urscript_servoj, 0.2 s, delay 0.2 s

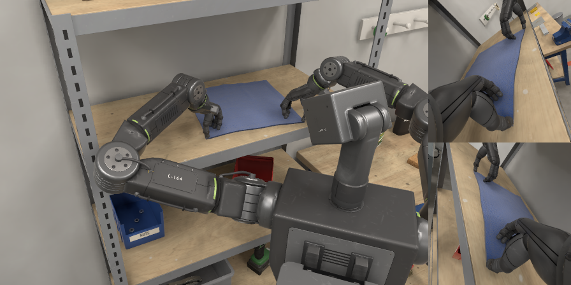R joints 115 -2 -94 62 127 -62 -21, 497 179 1387, 1 0 -100, 12 99 0, 42, tips 13 12 105, 18 67 105, 3 67 105, -10 68 102, -23 69 91. L joints 55 122 -32 125 117 -64 5, 338 399 1387, 0 0 -100, -98 19 0, 42, tips 13 -12 104, 18 -67 105, 3 -67 105, -10 -67 102, -24 -69 92. Torso joints 930. Camera -602 44 2010, 78 29 -55, 34 -94 -1
servoj([2.0062, -0.0324, -1.6465, 1.0907, 2.2106, -1.0763, -0.3654]) # right
rq_move(122) # right
set_thumb([0.013, 0.012, 0.105]) # right
set_index([0.018, 0.067, 0.105]) # right
set_middle([0.003, 0.067, 0.105]) # right
set_ring([-0.010, 0.068, 0.102]) # right
set_little([-0.023, 0.069, 0.091]) # right
servoj([0.9653, 2.1208, -0.5519, 2.1889, 2.0457, -1.1192, 0.0927]) # left
rq_move(121) # left
set_thumb([0.013, -0.012, 0.104]) # left
set_index([0.018, -0.067, 0.105]) # left
set_middle([0.003, -0.067, 0.105]) # left
set_ring([-0.010, -0.067, 0.102]) # left
set_little([-0.024, -0.069, 0.092]) # left
set_torso([0.930])

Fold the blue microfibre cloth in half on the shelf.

servoj([2.0060, -0.0382, -1.6481, 1.0870, 2.2080, -1.0754, -0.3642]) # right
rq_move(143) # right
set_thumb([0.013, 0.017, 0.105]) # right
set_index([0.018, 0.062, 0.105]) # right
set_middle([0.003, 0.062, 0.105]) # right
set_ring([-0.010, 0.063, 0.102]) # right
set_little([-0.023, 0.063, 0.091]) # right
servoj([0.9593, 2.1162, -0.5502, 2.1881, 2.0414, -1.1173, 0.0961]) # left
rq_move(143) # left
set_thumb([0.013, -0.017, 0.104]) # left
set_index([0.018, -0.062, 0.105]) # left
set_middle([0.003, -0.062, 0.105]) # left
set_ring([-0.010, -0.062, 0.102]) # left
set_little([-0.024, -0.063, 0.092]) # left
